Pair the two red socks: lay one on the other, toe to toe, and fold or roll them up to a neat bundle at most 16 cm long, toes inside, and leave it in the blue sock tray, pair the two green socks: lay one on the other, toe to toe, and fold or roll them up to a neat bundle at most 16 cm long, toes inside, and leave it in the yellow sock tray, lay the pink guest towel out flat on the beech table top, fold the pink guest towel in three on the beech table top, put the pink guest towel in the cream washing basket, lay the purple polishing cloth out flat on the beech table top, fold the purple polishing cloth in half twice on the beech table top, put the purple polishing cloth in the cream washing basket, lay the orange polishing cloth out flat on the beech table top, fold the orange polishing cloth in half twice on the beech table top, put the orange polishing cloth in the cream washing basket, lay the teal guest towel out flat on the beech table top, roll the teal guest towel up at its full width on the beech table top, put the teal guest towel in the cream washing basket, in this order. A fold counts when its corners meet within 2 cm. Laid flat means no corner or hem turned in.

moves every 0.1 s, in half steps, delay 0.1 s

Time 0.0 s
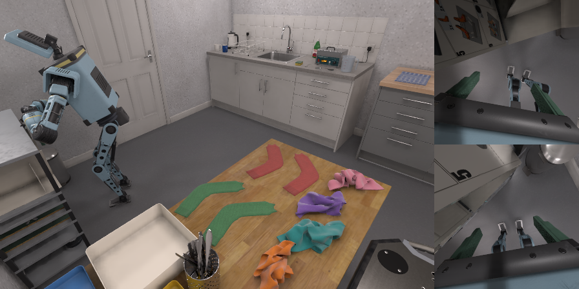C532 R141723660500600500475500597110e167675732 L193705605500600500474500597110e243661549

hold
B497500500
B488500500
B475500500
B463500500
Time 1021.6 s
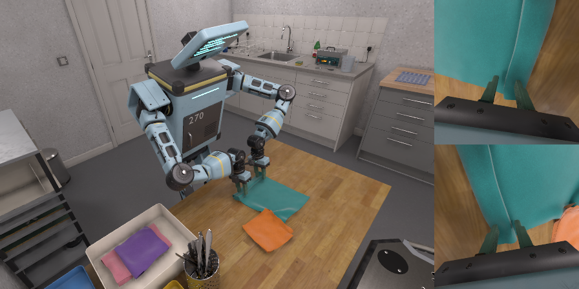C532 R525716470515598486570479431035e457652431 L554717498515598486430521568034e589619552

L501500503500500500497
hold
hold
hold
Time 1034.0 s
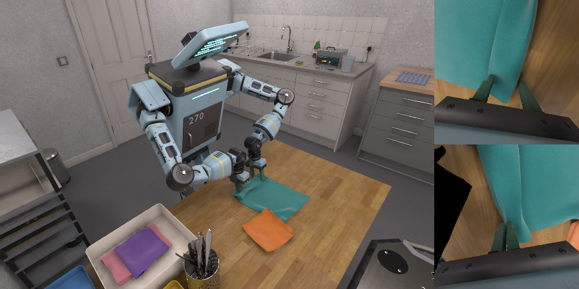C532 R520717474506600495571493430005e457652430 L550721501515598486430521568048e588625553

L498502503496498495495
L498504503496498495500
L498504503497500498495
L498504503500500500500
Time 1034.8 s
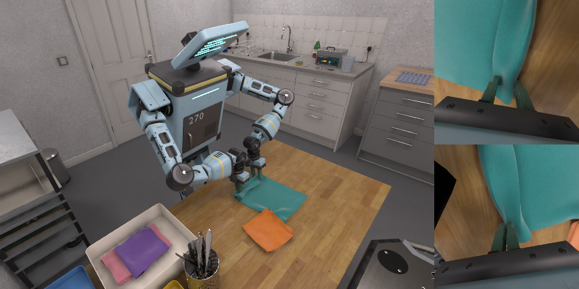C532 R520717474506600495571493430005e457652430 L550721502516598486430521568030e588625554

L499504502504500505495
hold
L501504503502500501495
hold
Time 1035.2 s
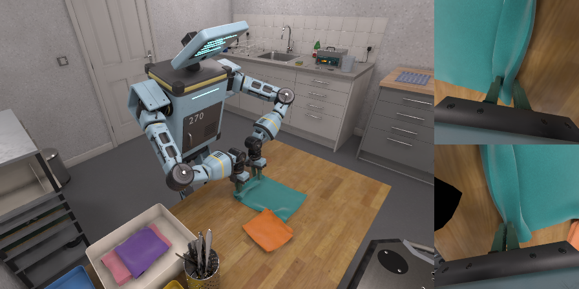C532 R520717474506600495571493430005e457652430 L550721502513598488429518569021e589624553

L501504503502500501495
hold
L501506503500500500495
hold
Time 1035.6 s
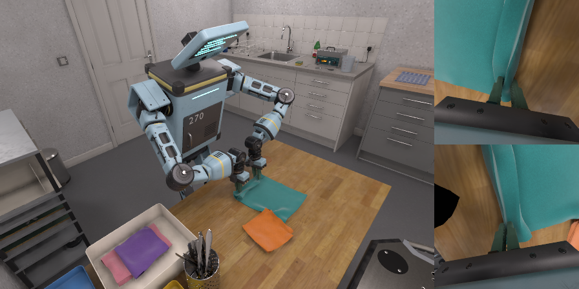C532 R520717474506600495571493430005e457652430 L550721502513598488430518569014e589624553

L500506504502500501496
Le499496495
L501506503502498501497
hold
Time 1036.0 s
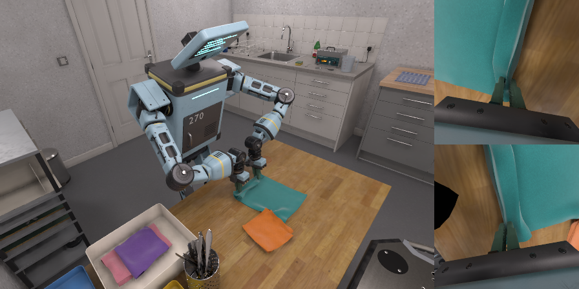C532 R520717474506600495571493430005e457652430 L550721502513598488430518569010e589624553

L501506503502500501497
hold
hold
hold
L501506503501500498497
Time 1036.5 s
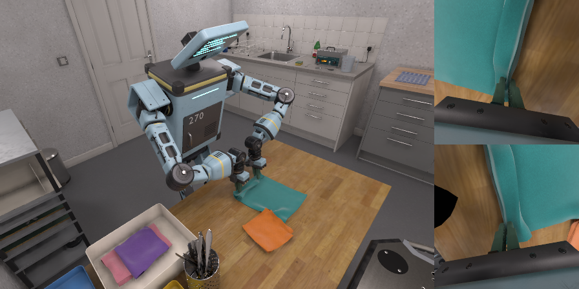C532 R520717475506600495571493430005e457652430 L549721502512598488429517569008e589623553

hold
hold
R505492496504500505500 L503496502508500507500
R508482493511500513500 L507486500514500512500
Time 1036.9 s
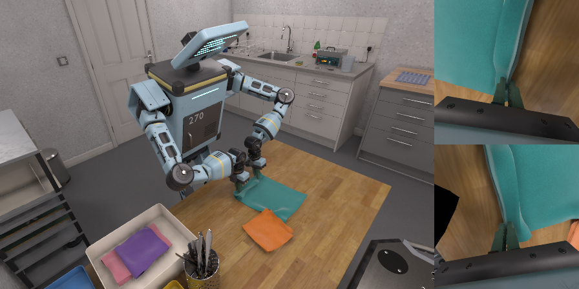C532 R520717475506600495571493430005e457652430 L549721502513598488430518569007e589623553

R511476488515500518500 L514480496519498520500
R511474485517500519500 L515476495524498526500
R513472482519500520500 L517472491526500527500
R514470480520500521500 L517470487526500527500
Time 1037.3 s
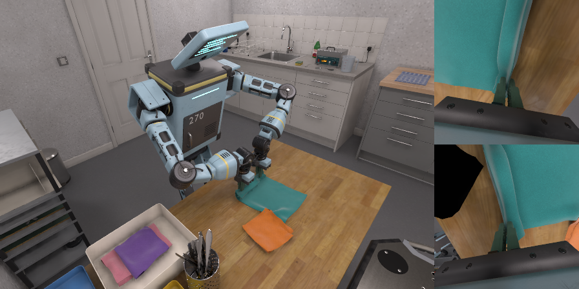C532 R523711472493600507571510430005e460649430 L552716501497600503428496569006e590618552

R515472478520500521500 L517474487527500525500
R513474477518500522500 L515476486525500524500
R511480481517500519500 L513482489522500522500e491502476
R508486486514500515500 L511486493517500519500
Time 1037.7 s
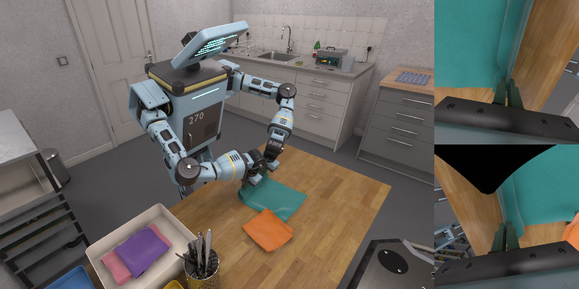C532 R527705468479595522568530433005e465646431 L555711498480596520431471566006e589616548

R504494493 L506492497510500510500
hold
R497502498
hold
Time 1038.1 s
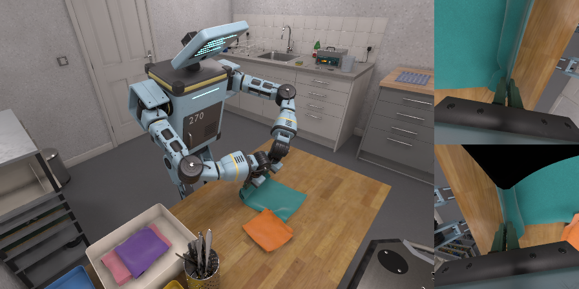C532 R528704467475593527567537435005e468645432 L556709497473593526433463564006e588617546

hold
R506504490501500505500 L509506496509502505500
R514506483505500507500 L516510488512502511500
R520508477505500507500 L517514487514500512500
R521510475 L517514487510500510500
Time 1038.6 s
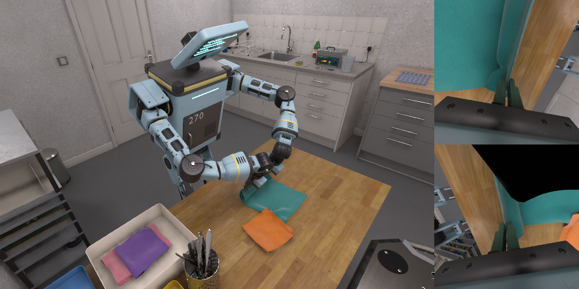C532 R529704465473592528566540436005e470644433 L557710496470591530435458563006e586619543

R522512474 L520512486508500507500
R523514472496498500500 L520512486507500504500
R525518473495498497500 L521512484
R522522474495500497500 L520512486
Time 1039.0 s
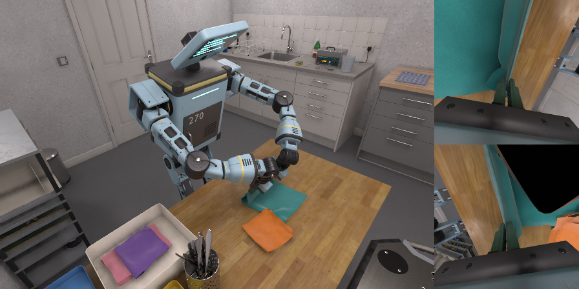C532 R535706461471591529565541436005e475642437 L560713492464587535437450560006e582624538

R518526476493500496500 L519510488500502500500
R515528478491500495500 L519510488
R512530484492500493500 L515512490498500496500
R509528489492500493500 L510512494497500494500
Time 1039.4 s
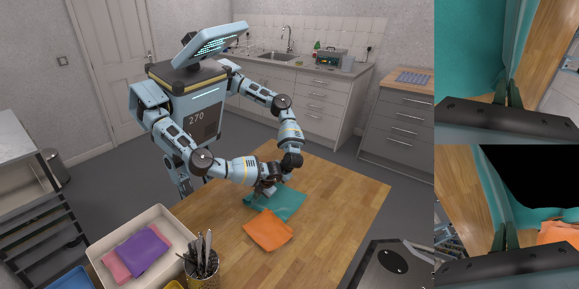C532 R539711456474593526567536435005e479642440 L564715489464587535438450560006e580626535

R504518493
L503502502
hold
hold
R497486498494500499500 L501486503494500494500
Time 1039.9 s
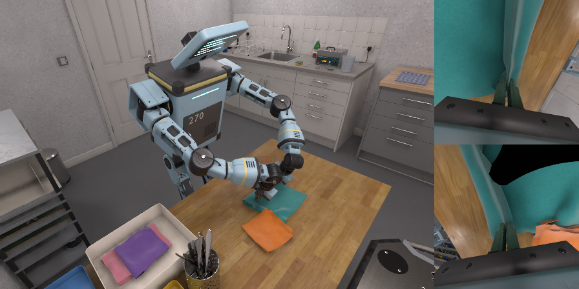C532 R541714455478595524568533434005e479643441 L565717488466588533436453561006e579627534

R496466500491500495500e482488467 L501470503488500489500e528458523
R493450500491500492500 L503456502486502485500
R491444499491500492500 L502448504486500485500
R491440499489500491500 L504442500485500482500
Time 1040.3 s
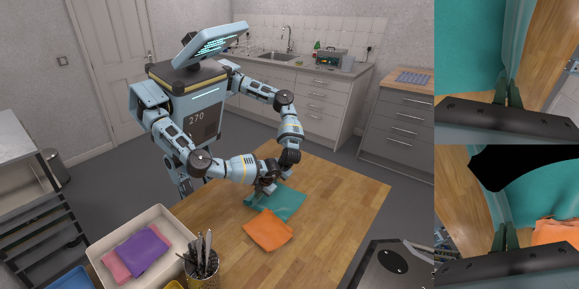C532 R540708456481596520569527433005e476641436 L565711488472592527434461564006e584620538

R494438499489500491500 L506440497485500482500
R497440498491500492500 L507444495484500484500
R498446496492500493500 L507450495486500485500e513454521
R500456496493500496500 L507462495490500490500
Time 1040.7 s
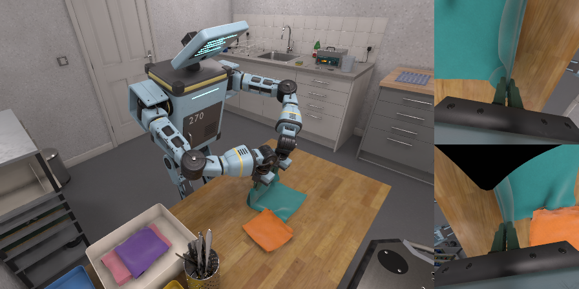C532 R539695456488598513571518431005e472637429 L566699487484597516430477568006e589609545

R501468494495500497500 L507472495493500492500
R500484496 L505484499
hold
hold
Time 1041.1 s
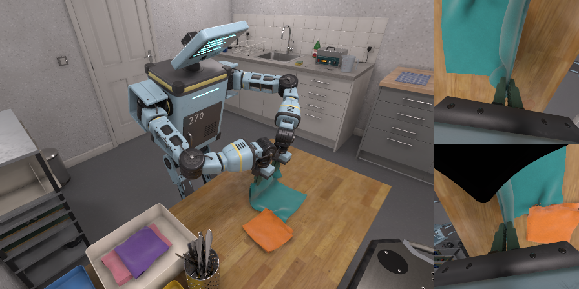C532 R540688456491599511571514431005e471634427 L567693486490599510429485569006e590604547

hold
hold
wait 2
R494512503495502497500 L497508505498502496500
R486524513491502495500 L490518513493502492500
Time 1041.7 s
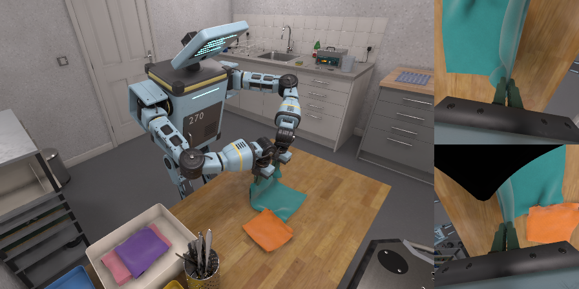C532 R540688456491599510571514431005e471634427 L567693486490599510429486569006e590604547

R474540524489500491500e479518492 L480530523490500490500
R468550532486500488500 L473538531489500487500
R460558537486500488500 L470548536487500486500
R456558539486500488500 L467552537487500486500e501518510
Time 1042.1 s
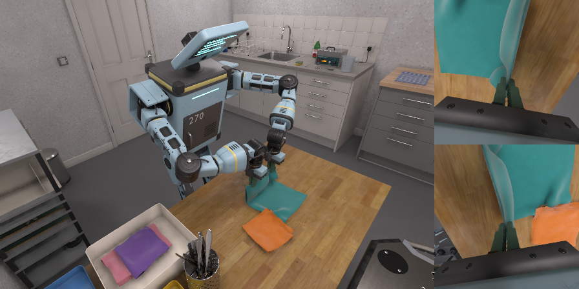C532 R534696462498600502571503430004e467637426 L562700491498600503428496570006e591606549

R454560540486500488500 L465554537487500486500
R454562540485500487500 L463552536486500485500
R454562540486500488500 L466550536486500488500
R458554536490500490500 L470542531490500490500e498548515
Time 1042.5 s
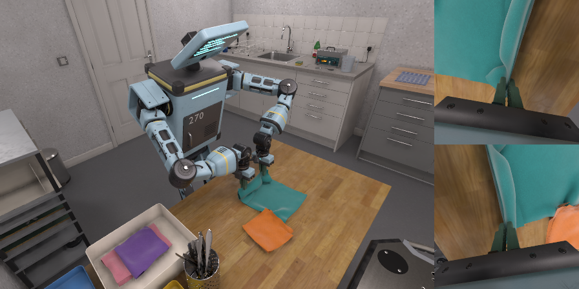C532 R525709470508599493571489431004e461645427 L555711498508599493429510569006e590611551

R465546528492500493500 L476536525493500492500e497552521
R473538519493500496500 L484528521494500494500
R483522509497500498500 L493514512
R491510504
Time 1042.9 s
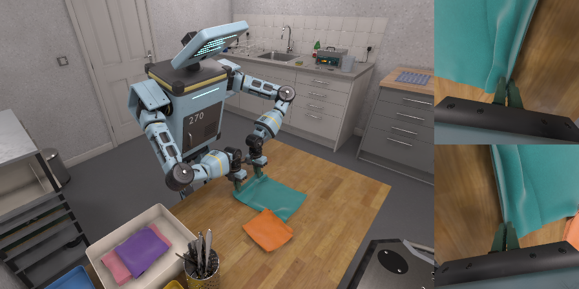C532 R519717476513598488571482431004e457651430 L550718503512599488429517569006e590621554

hold
hold
R497502498499500502515 L503500502501500498506
R497502498499500502507
hold
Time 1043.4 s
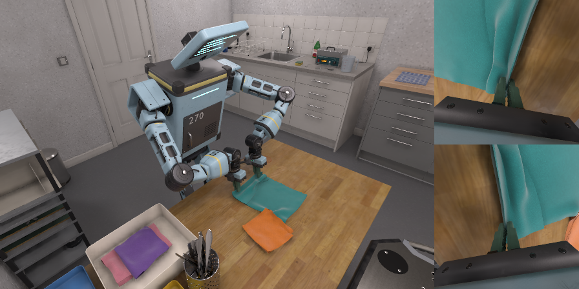C532 R519718476513598488571483431012e456652430 L550719503512599489429517569012e589622554

hold
hold
hold
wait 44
R500500500500500500514 L500500500500500500514
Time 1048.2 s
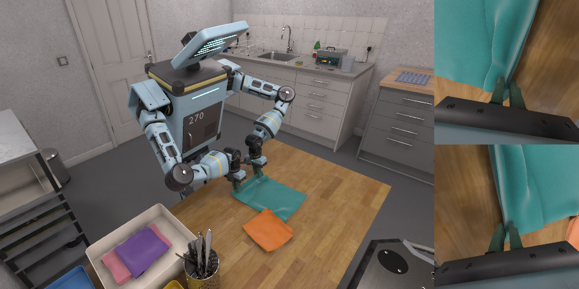C532 R518718476513598488571483431012e456652430 L550718503513599489430517569012e589622554

R500496500502500501500 L500498500502500504500
R501492498504500505522 L500492500506500506524
R505480496507500508500 L503480499507498508500
R508472491510500510510 L505472496508500509508
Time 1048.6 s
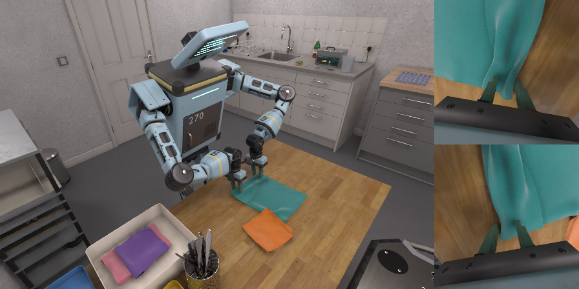C532 R518717476511599489571485431036e456652430 L550718503511599491429514569036e590621554

R514468483514500512500 L510470490514500512500
R521470475514502515504 L513474485517500514500
R532478468514500515500 L518480480514500515500
R536490465514500512500 L520490481513500514500
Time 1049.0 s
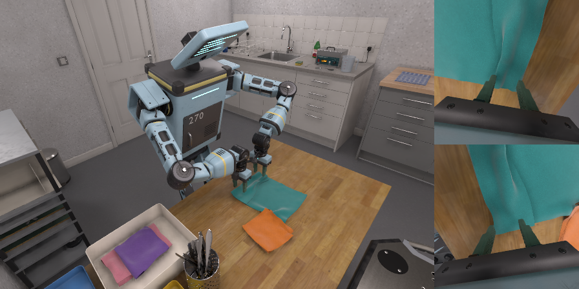C532 R522710471501600500571499430050e459648428 L552711501500600501428500570044e591615553

R525496477509500508500 L514496487
L504498493502500504505
hold
L499500502
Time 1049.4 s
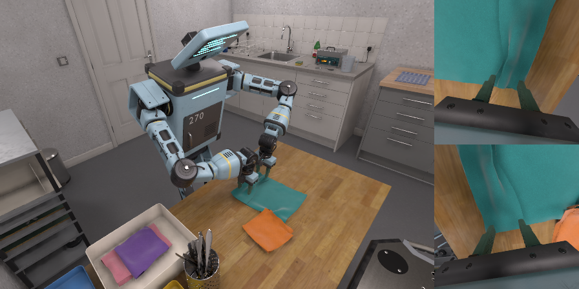C532 R527709468496600505571507430050e462646428 L555710498495600505428492569049e590614552

L501500503501500498497
hold
hold
hold
R522510478494500494472 L513512510494500494492
